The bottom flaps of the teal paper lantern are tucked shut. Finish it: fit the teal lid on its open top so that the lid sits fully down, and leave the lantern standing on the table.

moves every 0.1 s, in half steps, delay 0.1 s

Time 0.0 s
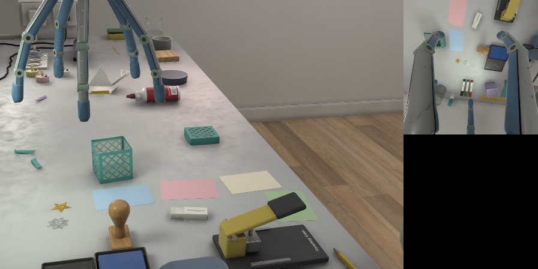C523 R467560423500600500448500414182t500400692i595469692m559581692r441581692l405469692e513458418

hold
R505502509500496500500t500506500i494502500m497495500r503495500l506502500
R514504525500490500500t500512500i489504500m493491500r507491500l511504500
R525506544500486500500t500511500i489504500m493491500r507491500l511504500
R535510560500482500500t500509500i490503500m494491500r506491500l510503500
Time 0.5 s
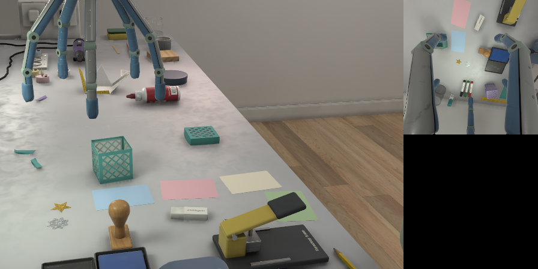C523 R468560426500600500453500412169t500409692i586472692m553574692r447574692l414472692e514457420

R540512573500480500500t500506500i490503500m494491500r506491500l510503500
R546514583500480500500t500505500i490503500m494491500r506491500l510503500
R551520586501478498500t500505500i490503500m494491500r506491500l510503500
R550520589501476498500t500507500i490503500m494491500r506491500l510503500
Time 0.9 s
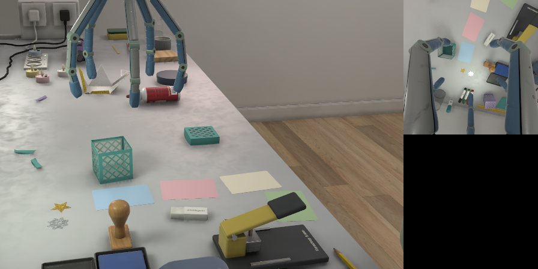C523 R479564445499600500469500405143t500419692i572477692m545561692r455561692l428477692e521455435

R550522587501476498500t500508500i489503500m494491500r507491500l511503500
R550522589500476500500t500509500i490503500m494492500r506492500l510503500
R548524588502476501500t500509500i496501500m497497500r503497500l504501500
R549528587502476501500t500509500i497501500m498497500r502498500l503501500
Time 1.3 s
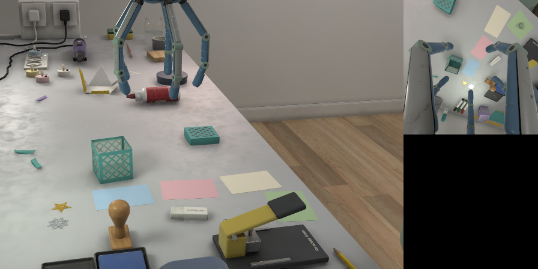C523 R490569464499600500487499401120t500430692i561480692m538552692r462552692l439480692e527456449

R550532585501476498500t500498500r501498500
R550534585501476498500t500509500i481506499m488484499r512484499l519506499
R546538583501476498500t500501500i499500500m500499500r500499500l501500500
R547542581502478501500t500509500i495502500m497496500r503496500l505502500
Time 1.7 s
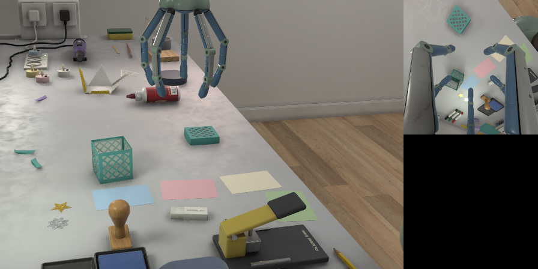C523 R499575481500600499503499400101t500436692i551483691m531543691r469543691l449483691e531460460

R544550578502480501500t500500499i510497500m506509500r494509500l490497500
R542554577502480501500
R536556567502482501500t500498500
R528554552502486501500
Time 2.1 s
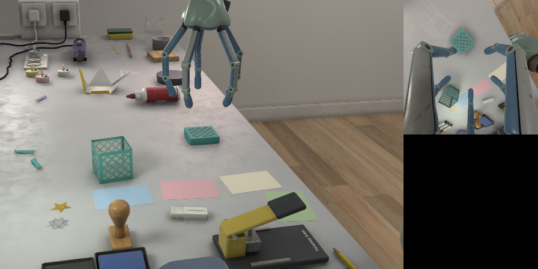C523 R510588499500600498520498402112t500438691i559481691m537550691r464550691l441481691e537473475

R519544534504492502500
R512536521504496500500
R505520512
R502508505
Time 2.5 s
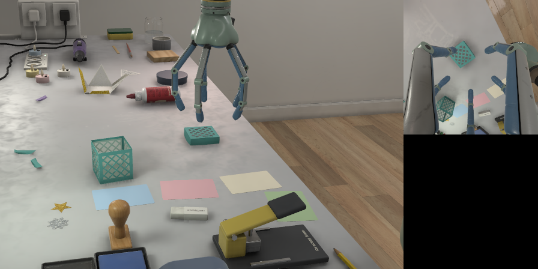C523 R513596504500600500524499403113t500437692i559481691m537551691r463550691l441481691e538479478

hold
hold
R498498499
hold
hold
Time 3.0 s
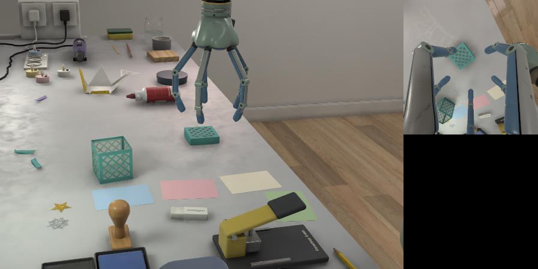C523 R513596505500600500524500403113t500437692i559481691m537551691r463551691l441481691e538479479

R498500499
hold
hold
R499500502t500501500i499500500m500499500r500499500l501500500
R492502512t500507500i494502500m496495500r504495500l506502500
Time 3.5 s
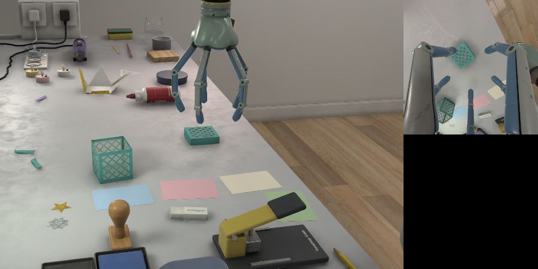C523 R512596505500600500524500403113t500437692i559481691m537551691r463550691l441481691e538479478

R484510523t500511500i490503500m493491500r506491500l510503500
R480528526t500510499i486505499m491488499r509488499l514505499
R484544523t500500499i499500500m499499500r501499500l501500500
R490550515t500501500i499500500m500499500r500499500l501500500
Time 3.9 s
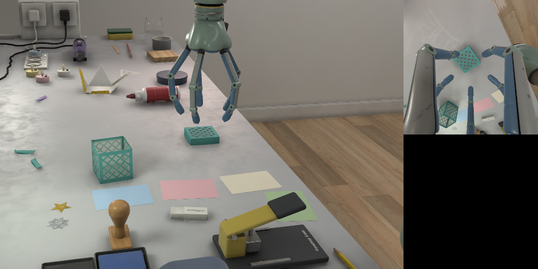C523 R508601510500600500524500403088t500448691i547485691m529540691r471540691l453485691e534488480

R498554508
R500546504
R503538499
R500524500
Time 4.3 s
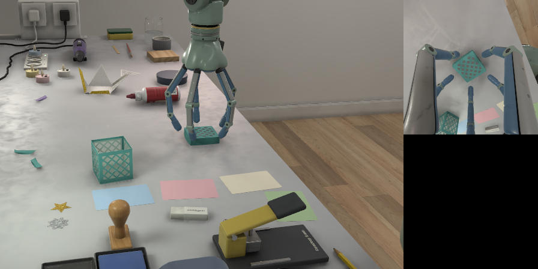C523 R508610511501600500524500403091t500448691i549484691m530542691r470542691l451484691e533496481

R498514499
R500508500
hold
hold
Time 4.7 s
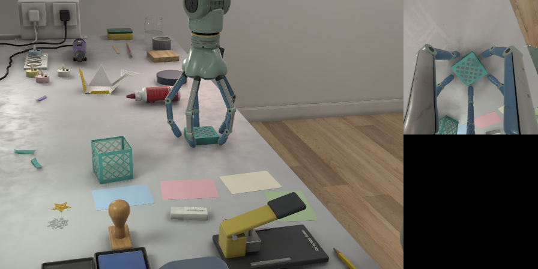C523 R508613511500600500524500403091t500448691i549484691m530542691r470542691l451484691e533499481

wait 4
R500502500
hold
hold
hold
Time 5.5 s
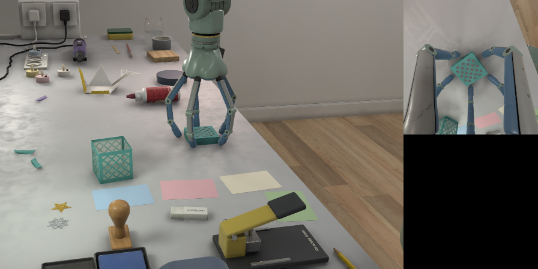C523 R508613511500600500524500403091t500448691i549484691m530542691r470542691l451484691e533499481

Rt500506500i495502500m497496500r503496500l505502500
Rt500511500i489503500m493491500r507491500l511503500
Rt500512500i489504500m493490500r507490500l511504500
Rt500502500i497501500m498498500r502498500l503501500
Rt500506499i493502499m495494499r505494499l507502499
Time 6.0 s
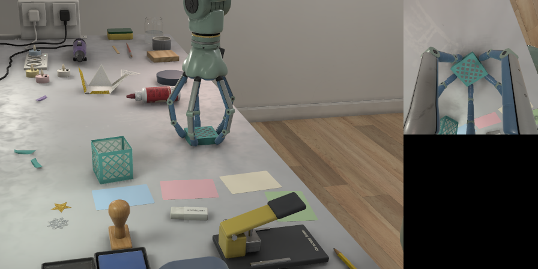C523 R508613511500600500524500403073t500457692i539487691m525534691r475535691l460487691e533499481

Rt500508498i492503498m494492498r505492498l508503498
Rt500509498i491503498m494491498r506492498l510503498
Rt500509498
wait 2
R500486500
R500470500
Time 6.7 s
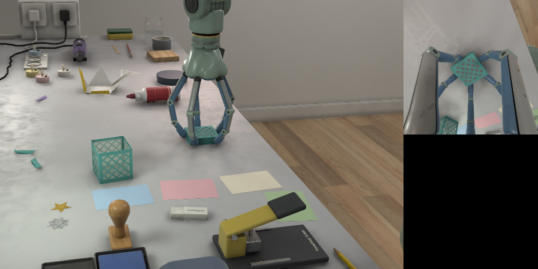C523 R508613511500600500524500403070t500458691i537488691m524533691r476533691l462488691e533499481

R496450498497498501500
R494436495
R487424485497498501500e499440488
R477414475496496500500e499436479
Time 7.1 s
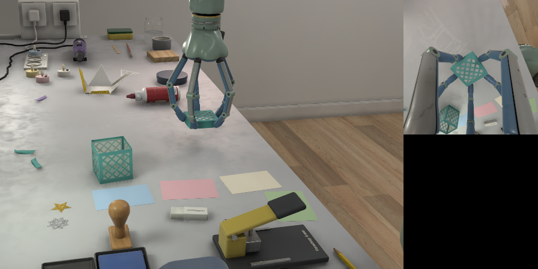C523 R507599509499600500526500403069t500458691i537488691m524533691r476533691l462488691e534486480

R467418463496494500500e488442474
R455428455496494500500e483450467
R446444442496494500500i492501499m496492499r504493499l509501499
R442460436493494501500i492501499m496492499r504493499l509501499
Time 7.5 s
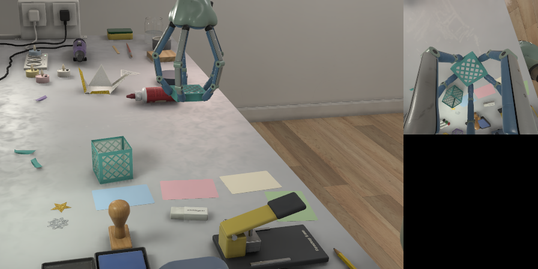C523 R498583499498600497530498405069t500458691i537488691m524533691r476533691l462488691e531475473

R437470433495494502500i492501499m496492499r504493499l509501499
R434478430495496502500i491501499m497494499r503494499l508501499
R435486428495496502500i491501499m498495499r502495499l508500499
R433492427495494502500i491501498m498495499r502495499l508500498
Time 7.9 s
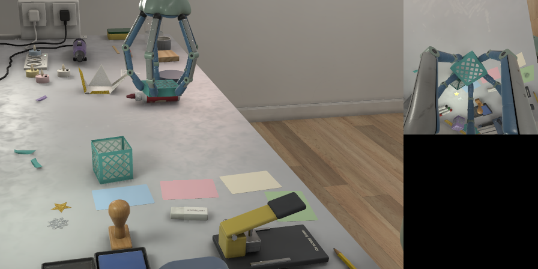C523 R484578484497600493533495406068t500457691i537488691m523531691r477532691l462488691e523473464

R433498427495494502500i492500498m498494499r502495499l509500498
R436502431496494503500i492500498m498494499r502495499l509500498
R445504439496496503500i492500498m498494499r502495499l509500498
R453502450496496503500i491500498m499494499r502495499l509500498
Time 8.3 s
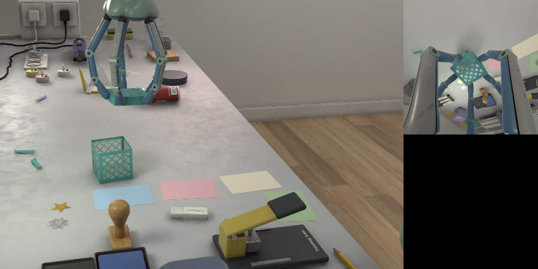C523 R470578469496599491537493407068t500457691i537488691m523532691r477532691l462488691e515478454

R469504464496496503500i491500498m499495499r502495499l509499498
R480504477i491500498m499495499r501495499l509499498
R489500490i491500498m499494499r501495499l509499498
Ri491500499m499494499r501495500l509499499
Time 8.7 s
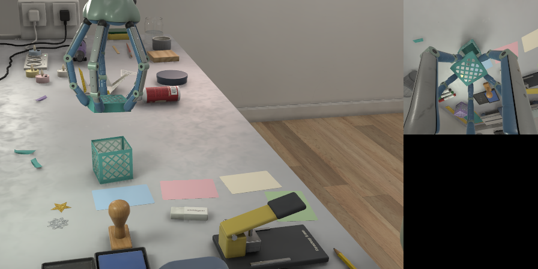C523 R465579463496599489539492408069t500457691i537488691m523532691r477532691l462488691e512481451

Ri491500499m499494499r501495500l509499499
Ri491499498m499494499r501495499l509499498
R501500503i490499498m499494499r501495499l509499498
R503510508i490499498m499494499r501495499l509499498
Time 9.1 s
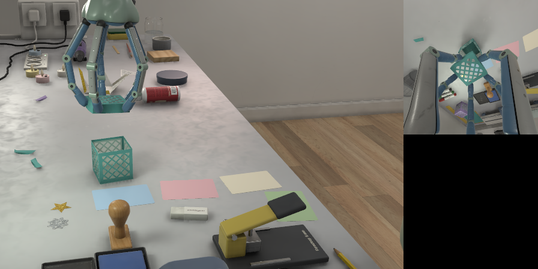C523 R465579463495599489539492408069t500457691i537488691m523532691r477532691l462488691e512481451

R505524516i490499498m500494499r501495499l509499498
R507538517i490499498m500494499r501495499l509499498
R508544515499502502500i490499498m500494499r501495499l509499498
R506546510i490499499m500494499r500495499l509499499
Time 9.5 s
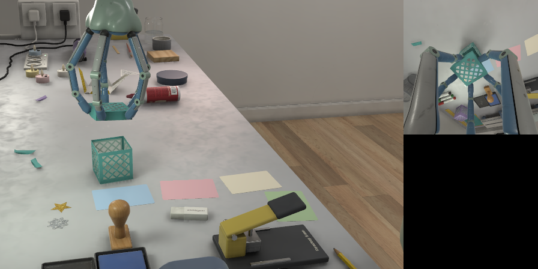C523 R466586466495599489539491408069t500457691i537488691m523532691r477532691l462488691e513486454

R504542504i490499499m500494499r500495499l509499499
R499532502i490499498m500494499r500495499l509499499
R499522502i490499498m500494499r500495499l509499498
R498518499i490499498m500494499r500495499l509499498
